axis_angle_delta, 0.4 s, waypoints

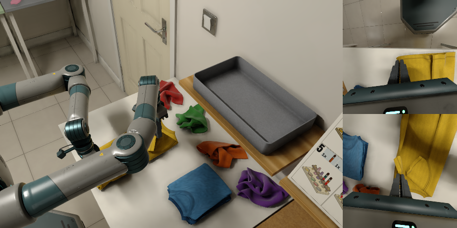R 717 -76 95, 2 -18 -98, -13 98 -18, 4. L 413 -121 46, 4 -28 -96, -12 95 -28, 4. Base. Camera 310 -815 1115, 37 58 -73, 84 -54 0

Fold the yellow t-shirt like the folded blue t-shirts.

right position: -0.8 5.8 -1.0; rotation: -0.98 -0.20 0.02 5.8; gripper: 0.1
left position: -0.3 2.0 -0.2; rotation: -1.00 -0.10 0.00 8.6; gripper: 0.6
base: 0.0 0.0 0.0
